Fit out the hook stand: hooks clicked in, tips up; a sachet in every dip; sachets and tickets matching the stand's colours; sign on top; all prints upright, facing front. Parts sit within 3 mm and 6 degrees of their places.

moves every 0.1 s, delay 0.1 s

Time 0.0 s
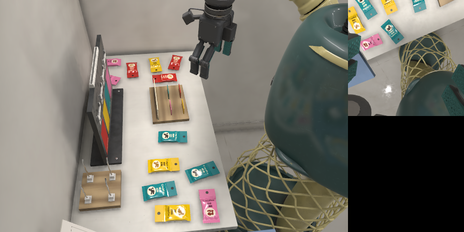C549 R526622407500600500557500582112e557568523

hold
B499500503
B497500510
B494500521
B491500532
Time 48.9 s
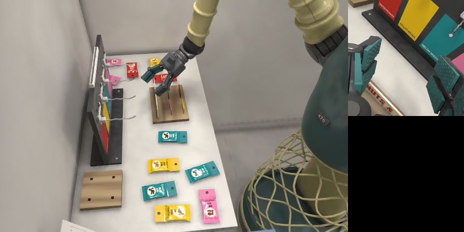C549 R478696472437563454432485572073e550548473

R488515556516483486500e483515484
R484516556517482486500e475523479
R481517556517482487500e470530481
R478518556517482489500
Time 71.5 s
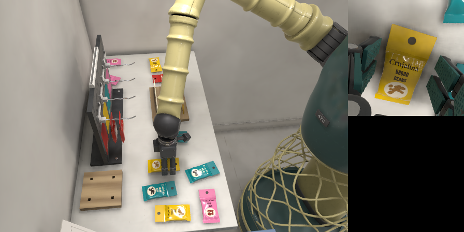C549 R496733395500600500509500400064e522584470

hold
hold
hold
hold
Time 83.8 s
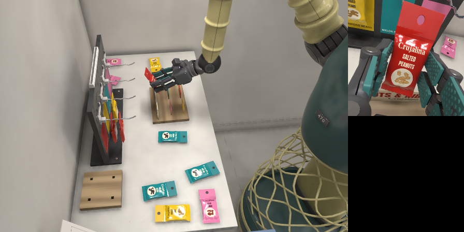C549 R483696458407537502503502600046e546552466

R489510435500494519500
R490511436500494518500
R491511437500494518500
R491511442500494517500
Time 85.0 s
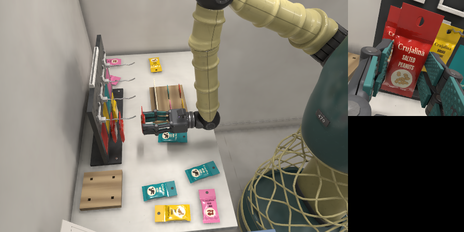C549 R476701418401500490490500599046e527581434

R496493485
R492498494500500500500
R488501499
R487502499
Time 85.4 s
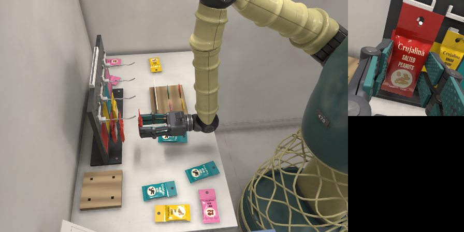C549 R473700414401500490490500599046e528580432

R488503498
R488506498
R486506498
R485505498
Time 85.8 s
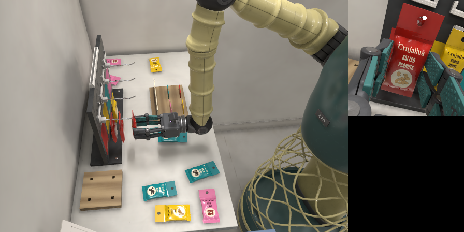C549 R467702413401499490490500599046e527582433

R491504499
R498503500
hold
R500500500
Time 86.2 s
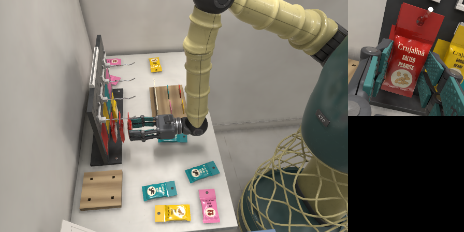C549 R465703413401499490490500599046e526584433

hold
hold
R500500500500500500524
hold
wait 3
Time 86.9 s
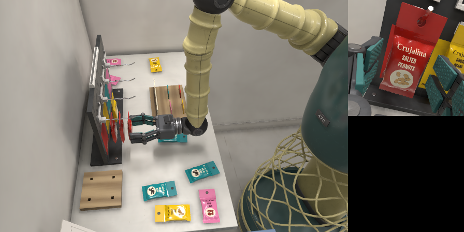C549 R465703413401500490490500599070e526584433

hold
R509500501
R524500504501500499500
R530500518503498492504
R525501540506496482500
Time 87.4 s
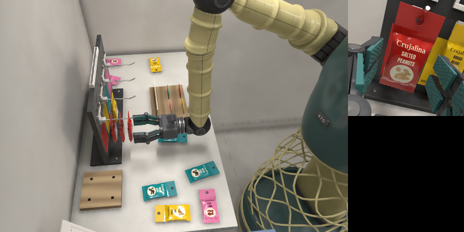C549 R473703417401505489489499599074e528581434

R519503557508495474500
R515504562509495470500
R515505562509496468500
R518506561509497468500
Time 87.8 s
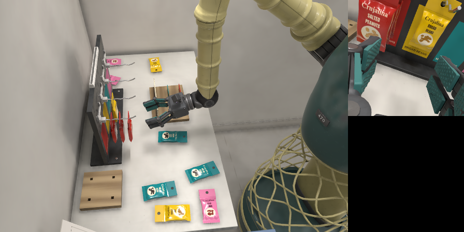C549 R479705439410540485481493598074e539559454

R522507561508498468500
R527509560506500468500
R531511558505503467500
R536512555505505467500
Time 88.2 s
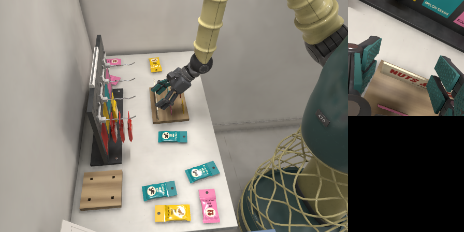C549 R490709465438577489475495597074e553546476

R538513552504507468500
R539514549503508469500
R535512542503507473500
R527509532503505480500
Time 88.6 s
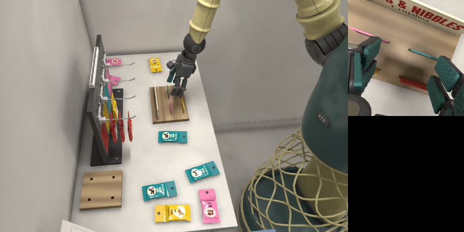C549 R506715487478597496484500599074e558545492

R516505519502504487500
R507502508
hold
hold
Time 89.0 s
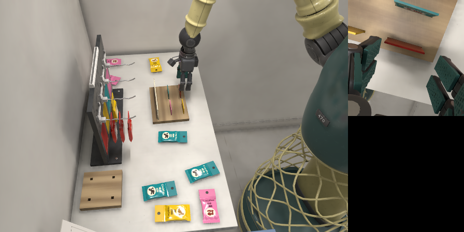C549 R512717494493600499488500599074e557546495

hold
R504509497
R508518494
R506521495500499500500
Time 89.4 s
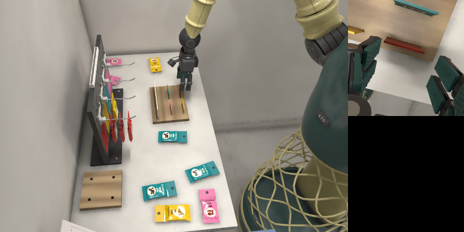C549 R514719493493600499488500599074e554548493

R502519498
R500513500
R500506500
hold
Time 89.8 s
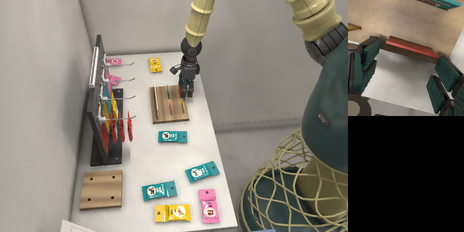C549 R514727492493600499487500599074e549553493

hold
R500499500500500500482
hold
R500500500
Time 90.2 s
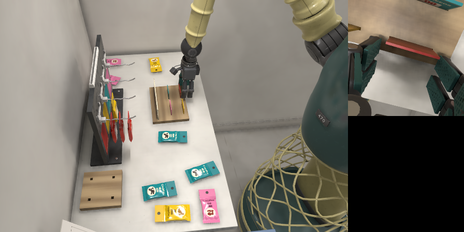C549 R514727492493600499487500599064e549553493

hold
hold
R500500500501500500495
hold
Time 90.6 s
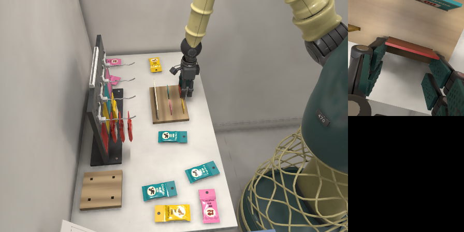C549 R514727492493600499487500599059e549553492

hold
R500487499
R497472496
R489463485499500500500
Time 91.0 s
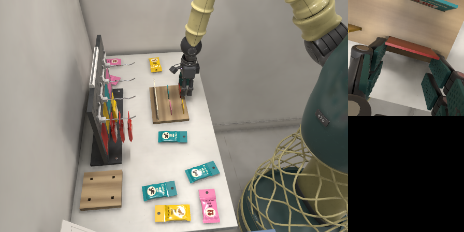C549 R514721492493600499487500599059e554548491

R480461474
R473460468499499500500
R471460465498499500500
R471459465
